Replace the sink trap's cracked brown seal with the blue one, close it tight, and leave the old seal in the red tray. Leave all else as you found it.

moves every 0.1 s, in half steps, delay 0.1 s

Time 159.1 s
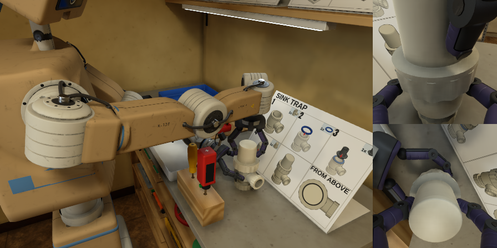C528 R549623433500600500597500477053t500466646i500535646e507564385 L551641432577526441439500420061t500541646i500464646e445600480

hold
hold
R495498496500516500500
R495498496500530500500
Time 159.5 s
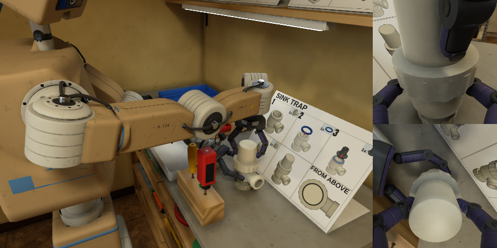C528 R549623433500600500595500470053t500466646i500535646e507564385 L551641432577526441439500420061t500541646i500464646e445600480

R495498496499536498500
R495498496499532498500
R493498497500520500500
hold
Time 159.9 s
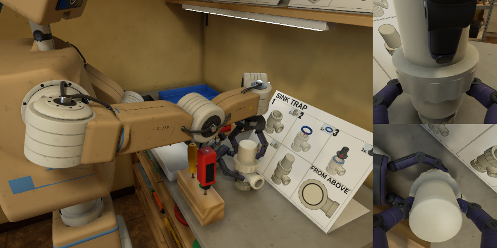C528 R549623433500600499586499449053t500466646i500535646e506566385 L551641432577526441439500420061t500542646i500464646e445600479

R495498496
hold
R495498496500504500500
R495498496500516500500e505488497
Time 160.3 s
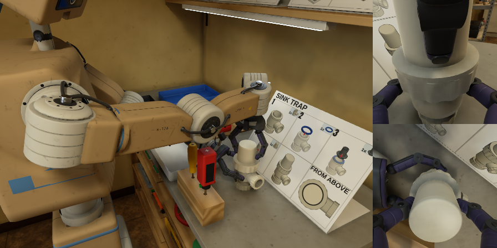C528 R549623433500600499585500447053t500466646i500535646e506566386 L551641432577526441439500420061t500542646i500464646e445600480

R495498496500528500500e506486498
R495498496502534499500
R495498496502534499500
R495498496500520500500
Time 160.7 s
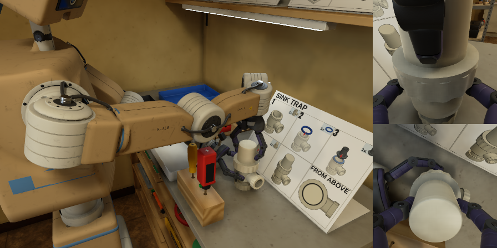C528 R549623433500600500571500429053t500466646i500535646e506567385 L551641432577526441439500420061t500542646i500464646e445600480

hold
hold
R495498496500514500500
R495498496500530500500
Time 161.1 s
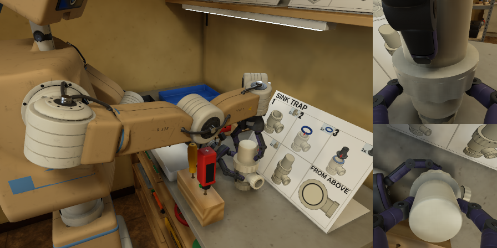C528 R549623433500600499566499425053t500466646i500535646e506567386 L551641432577526441439500420061t500542646i500464646e445600480

R495498496500536500500e497506500
R492498496500534500500
R494498495499522498500
R495498496
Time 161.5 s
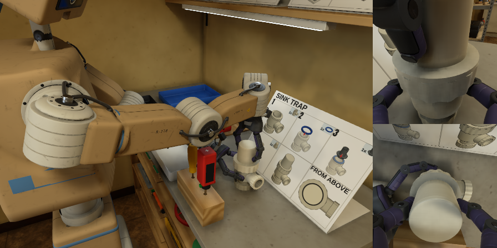C528 R549623432500600499548499412053t500466646i500535646e505569386 L551641432576526441439500421061t500542646i500464646e445600480

hold
hold
R495498496500516500500
R495498496500530500500
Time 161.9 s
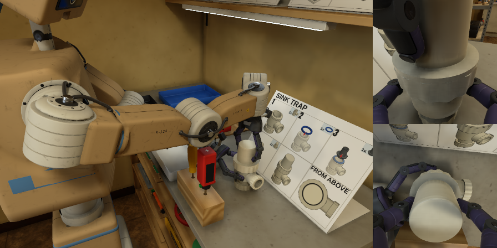C528 R549623433500600499545499411053t500466646i500535646e505569386 L551641432576526441439500421061t500542646i500464646e445600480

R493498497502538499500
R493498497502536499500
R495498496500524500500
hold
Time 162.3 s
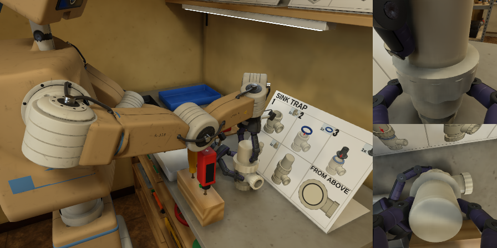C528 R549623432500600499524500403053t500466646i500535646e503572386 L550641432576526441439500421061t500542646i500464646e445600480

hold
R496498498500512500500
R495498496500522500500e503494498
R495498496500528500500
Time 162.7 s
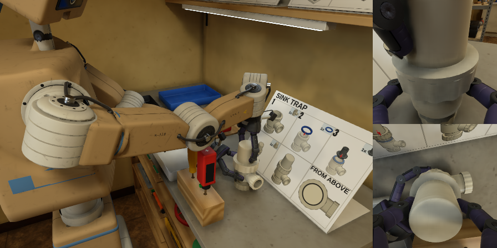C528 R549623433500600499518499402053t500466646i500535646e504572386 L550641432576526440438500421061t500541645i500463647e445599480

R495498496500526500500
R495498496499520498500
hold
Lt500470493i500548480
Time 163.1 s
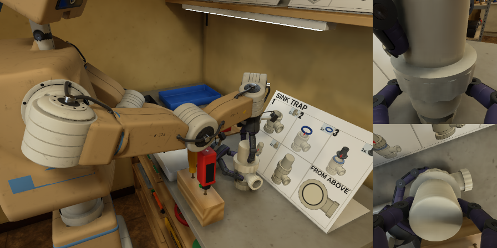C528 R549623433500600499508499400053t500466646i500535646e503573386 L550641432575526439437500422061t500540645i500462647e446599480

hold
Rt500524493i500464488
Rt500508499i500487498
Rt500499500i500501500
R495498496500506500500t500497500i500503500
Rt500496500i500505500 Li500549479
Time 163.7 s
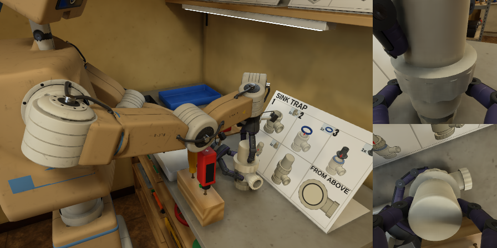C528 R549623432500600499507499400057t500463646i500536646e503573386 L551641432576526440438500422061t500541645i500463647e445599480

Rt500489500i500511500 L497496500
Rt500489500i500509500
Rt500493500i500506500
Rt500499500
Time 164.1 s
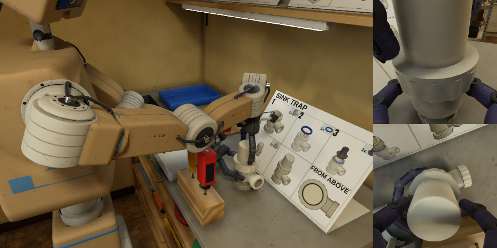C528 R549623432500600499506499400077t500453646i500545646e503573386 L551641432577526442439500420061t500541645i500463647e445600479

hold
hold
Rt500501500
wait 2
R496494498
R496484498500496500500
R498470497500492500500
R496454498500488500500
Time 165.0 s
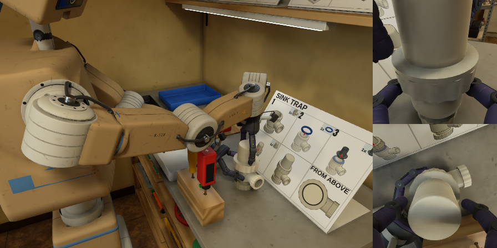C528 R549621432500600499507499400077t500453646i500546646e503572387 L551641432577526442439500420061t500541645i500463647e445600479

R494444499500484500500
R495442496500482500500
R498446494500484500500
R498452494500486497500e510466500
